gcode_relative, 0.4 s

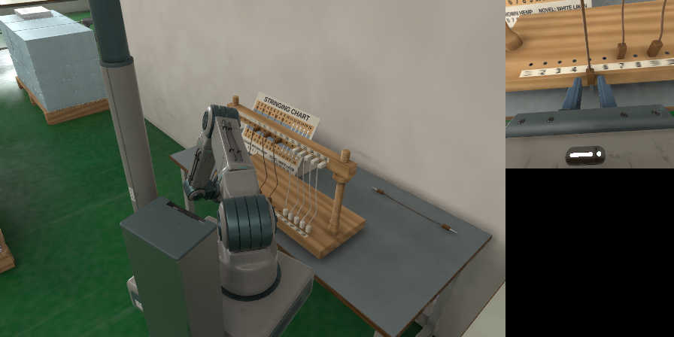R 512 387 68, 84 -22 -50, -25 -97 0, 24. Base. Camera -421 -365 977, 68 49 -55, 58 -81 0

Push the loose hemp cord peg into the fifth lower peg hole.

G91 G1 X15.6 Y-5.7 Z-8.1 A0.0 B-0.1 C-0.5 S24.0
